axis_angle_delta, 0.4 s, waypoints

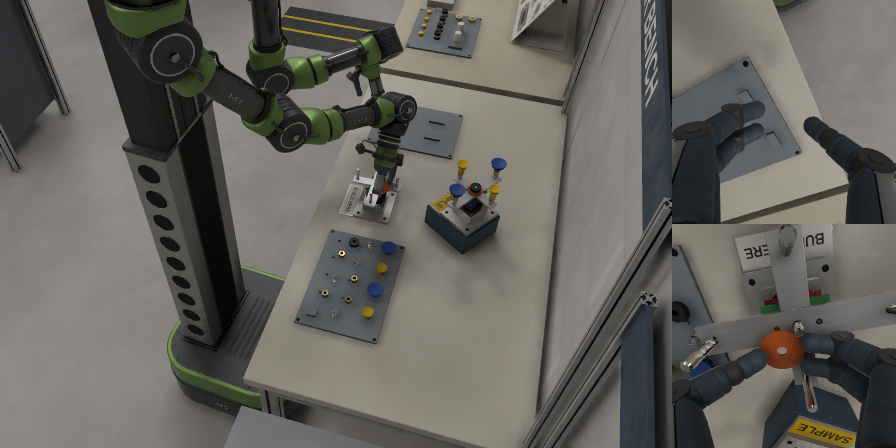R 408 163 98, 0 0 -100, 1 100 0, 27, tips 0 -22 129, 12 22 130, -12 21 131. L 246 489 120, 0 0 -100, -89 46 0, 36, tips 0 27 145, 12 -26 147, -12 -26 146. Base. Camera 709 -1020 1374, -22 61 -76, 94 35 1

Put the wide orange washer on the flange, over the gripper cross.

right position: 0.3 0.0 1.6; rotation: 0.00 0.02 1.00 4.2; gripper: 1.2; thumb: 0.0 0.3 -0.2; index: 0.0 -0.3 0.0; middle: 0.0 -0.3 -0.1
left position: 0.0 0.0 0.0; gripper: 3.6; thumb: 0.0 0.0 0.0; index: 0.0 0.0 0.0; middle: 0.0 0.0 0.0
base: 0.0 0.0 0.0
